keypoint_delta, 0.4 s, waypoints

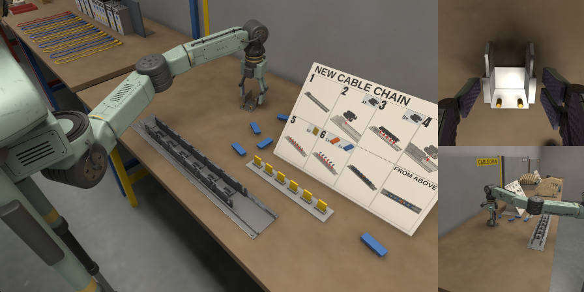R 109 603 949, 0 100 0, 86 0 -51, 72. Base. Camera 643, -2 67 74, 100 4 0

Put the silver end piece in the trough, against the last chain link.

R499504500535500480466500520 B500500500
